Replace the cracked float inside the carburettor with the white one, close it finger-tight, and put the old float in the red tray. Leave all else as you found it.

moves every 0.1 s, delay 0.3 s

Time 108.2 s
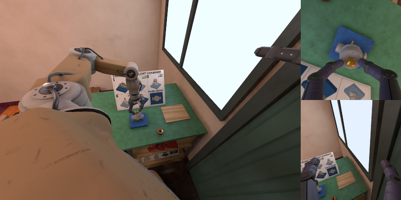C544 R568518293514527595597516481126t500426646i500574647e603495200 L476637360500600500434500425030t500524646i500477646e430544351 E549545

hold
hold
Lt500495500i500504500
hold
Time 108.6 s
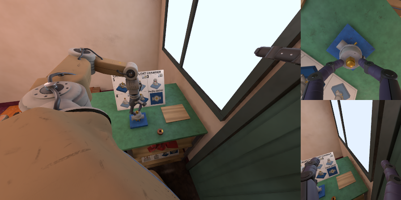C544 R568518293514527595597516481126t500426646i500574647e603495200 L476637360500600500443500418030t500524646i500477646e429544351 E549545

Lt500495500i500504500
Lt500495500i500504500
Lt500495500i500504500
Lt500495500i500504500
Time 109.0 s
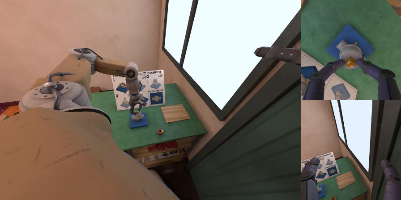C544 R568518293514527595597516481126t500426646i500574647e603495200 L476637360500600500443500418021t500518646i500481646e429544351 E549545

Lt500501500i500504500
Lt500494497i500508497
Lt500484493i500522490
Lt500474486i500534480
L500498499500503500500t500473485i500536478
L500498499501514500500t500473485i500536478
L500498499501527500500t500474486
L500497499500541500500e501495501
